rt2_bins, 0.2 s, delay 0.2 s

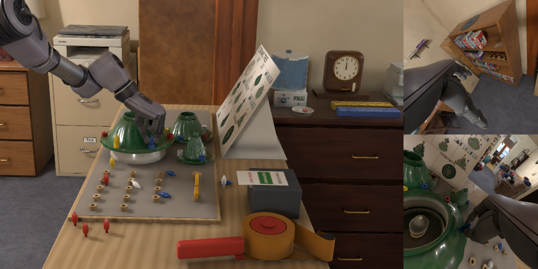R 216 -504 951, 2 -1 -100, 49 -87 2, 0, tips 14 36 124, 21 56 125, 5 45 63, -12 43 56, -28 40 51. L 488 386 1467, 0 0 -100, -100 0 0, 96, tips 15 12 123, 26 -105 124, 5 -106 125, -16 -106 122, -40 -102 103. Base. Camera -838 -1246 1439, 82 46 -34, 50 -87 3

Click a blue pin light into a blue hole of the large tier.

0 128 128 128 128 128 128 245 128 126 128 128 130 128 128 128 128 128 128 128 128 128 128 128 128 128 128 128 128 0 128 128 128 128 128 128 128 128 128 128 128 128 128 128 128 128 128 128
